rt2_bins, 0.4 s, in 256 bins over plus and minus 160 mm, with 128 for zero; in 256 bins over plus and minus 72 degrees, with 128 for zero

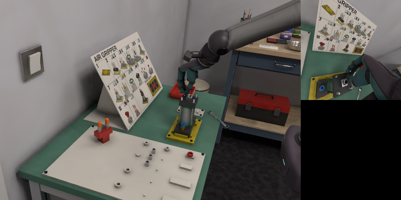R 511 -60 151, -1 0 -100, 80 -61 -1, 0, tips 14 39 124, 24 54 125, 6 54 125, -10 43 56, -22 42 51. Base. Camera 344 881 588, 27 -85 -46, -94 -33 6

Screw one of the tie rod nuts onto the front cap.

0 128 128 128 129 128 69 255 128 128 128 128 128 128 128 128 128 128 128 128 128 128 128 128 128 128
